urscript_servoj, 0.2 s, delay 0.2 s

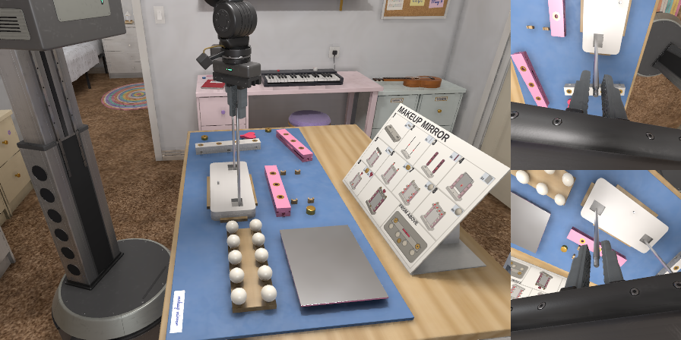R joints 102 5 -128 67 -60 25 87, 613 -134 1105, 1 0 -100, -92 38 0, 17. L joints 102 3 -118 85 -64 15 -83, 530 58 1107, 0 0 -100, -97 -26 0, 17. Torso joints 922. Base. Camera 879 -897 1386, -24 84 -48, 96 28 0
servoj([1.7777, 0.0878, -2.2278, 1.1706, -1.0465, 0.4361, 1.5211]) # right
rq_move(217) # right
servoj([1.7823, 0.0566, -2.0560, 1.4839, -1.1175, 0.2580, -1.4477]) # left
rq_move(216) # left
set_torso([0.922])
set_base([0.000, 0.000, 0.0000])

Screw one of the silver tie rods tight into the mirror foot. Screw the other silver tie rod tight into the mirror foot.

servoj([1.7891, 0.0845, -2.2565, 1.1834, -1.0147, 0.4514, 0.5781]) # right
servoj([1.7329, 0.0773, -1.9634, 1.4667, -1.2082, 0.2076, -0.5286]) # left
